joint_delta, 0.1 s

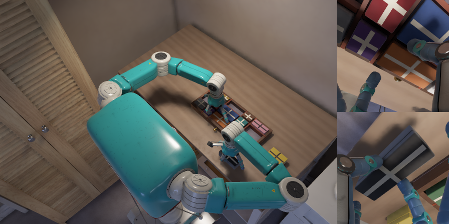R joints 61 53 -63 133 77 -94 90, 315 -181 94, 0 0 -100, 100 0 0, 29, tips 0 -25 122, 76 0 121, 0 17 123, -76 0 122. L joints 75 26 -69 88 -103 91 64, 454 50 82, 0 0 -100, 98 -17 0, 49, tips 0 31 123, 96 0 109, 0 -31 123, -96 0 109. Torso joints 455. Base. Camera -121 -517 1261, 27 50 -82, 77 -62 -13

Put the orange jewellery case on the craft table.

R468497474493453518490486t500511496i500500500m500484492r500500500 L509457499481494505588501t500500500i501500500m500500499r499500500
